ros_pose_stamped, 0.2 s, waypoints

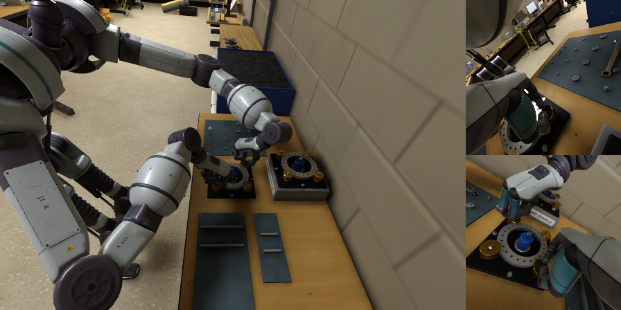R 573 -104 853, -1 2 -100, 99 -14 -2, 0, tips 24 44 133, 27 71 135, 9 56 79. L 691 25 854, 0 -1 -100, 88 -47 1, 0, tips 25 -42 134, 27 -69 135, 9 -56 79. Base. Camera 548 -707 1554, 9 74 -66, 100 -5 8
right_pose: {position: {x: 0.5727, y: -0.1039, z: 0.8528}, orientation: {x: -0.756, y: -0.655, z: -0.003, w: 0.013}}
right_gripper: {position: 0.0000}
right_thumb: {thumb_x: 0.0238, thumb_y: 0.0437, thumb_z: 0.1335}
right_index: {index_x: 0.0271, index_y: 0.0709, index_z: 0.1348}
right_middle: {middle_x: 0.0090, middle_y: 0.0556, middle_z: 0.0791}
left_pose: {position: {x: 0.6913, y: 0.0248, z: 0.8537}, orientation: {x: 0.857, y: 0.515, z: -0.002, w: 0.004}}
left_gripper: {position: 0.0003}
left_thumb: {thumb_x: 0.0245, thumb_y: -0.0416, thumb_z: 0.1340}
left_index: {index_x: 0.0273, index_y: -0.0687, index_z: 0.1353}
left_middle: {middle_x: 0.0090, middle_y: -0.0559, middle_z: 0.0794}
base: {forward: 0.0000, left: 0.0000, turn_left: 0.000}

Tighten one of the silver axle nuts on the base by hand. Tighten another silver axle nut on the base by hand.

right_pose: {position: {x: 0.5741, y: -0.1029, z: 0.8518}, orientation: {x: -0.812, y: -0.583, z: -0.001, w: 0.003}}
right_thumb: {thumb_x: 0.0242, thumb_y: 0.0488, thumb_z: 0.1315}
right_index: {index_x: 0.0271, index_y: 0.0680, index_z: 0.1339}
right_middle: {middle_x: 0.0090, middle_y: 0.0556, middle_z: 0.0790}
left_pose: {position: {x: 0.6902, y: 0.0250, z: 0.8527}, orientation: {x: 0.901, y: 0.434, z: 0.000, w: 0.000}}
left_gripper: {position: 0.0000}
left_thumb: {thumb_x: 0.0245, thumb_y: -0.0468, thumb_z: 0.1320}
left_index: {index_x: 0.0273, index_y: -0.0658, index_z: 0.1344}
left_middle: {middle_x: 0.0090, middle_y: -0.0560, middle_z: 0.0793}
base: {forward: 0.0005, left: -0.0007, turn_left: 0.001}
